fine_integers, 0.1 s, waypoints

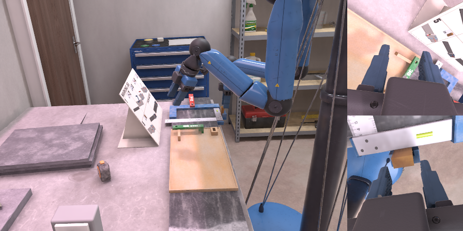R 398 -220 80, 7 6 -100, 49 -87 -2, 44. L 438 250 276, 48 5 -88, 75 -55 38, 44. Base. Camera -106 1183 689, 46 -78 -41, -87 -49 -5
39799,-21972,7956,-29942,-7783,-1278,4372,43822,24969,27632,25186,13787,6778,4448,0,0,0

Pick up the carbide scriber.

36022,-25982,10072,-29603,-7230,-410,3372,43808,24865,27576,25180,13840,6726,4448,-26,25,-10
